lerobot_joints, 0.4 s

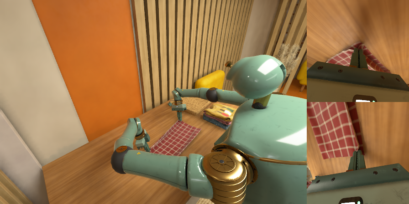R joints 91 15 -98 24 -105 115 -125, 605 -223 783, -37 26 -89, 93 12 -35, 2. L joints 92 31 -96 76 -106 92 59, 548 156 786, -21 -21 -96, 69 -72 1, 2. Torso joints 230. Base. Camera 38 505 1477, 67 -55 -50, -66 -74 -6
{"right_j1.pos": 90.6, "right_j2.pos": 14.9, "right_j3.pos": -97.7, "right_j4.pos": 24.2, "right_j5.pos": -105.0, "right_j6.pos": 115.4, "right_j7.pos": -124.7, "right_grip.pos": 2, "left_j1.pos": 91.8, "left_j2.pos": 31.5, "left_j3.pos": -95.9, "left_j4.pos": 76.1, "left_j5.pos": -106.3, "left_j6.pos": 91.6, "left_j7.pos": 58.5, "left_grip.pos": 2, "t1.pos": 230.2, "forward.pos": 0.0, "left.pos": 0.0, "turn_left.pos": 0.0}

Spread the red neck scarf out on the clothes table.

{"right_j1.pos": 90.9, "right_j2.pos": 19.0, "right_j3.pos": -95.2, "right_j4.pos": 32.5, "right_j5.pos": -104.7, "right_j6.pos": 109.6, "right_j7.pos": -118.4, "right_grip.pos": 17, "left_j1.pos": 92.2, "left_j2.pos": 30.2, "left_j3.pos": -96.2, "left_j4.pos": 73.2, "left_j5.pos": -105.7, "left_j6.pos": 91.9, "left_j7.pos": 52.8, "left_grip.pos": 16, "t1.pos": 230.2, "forward.pos": 0.0, "left.pos": -0.1, "turn_left.pos": 0.0}
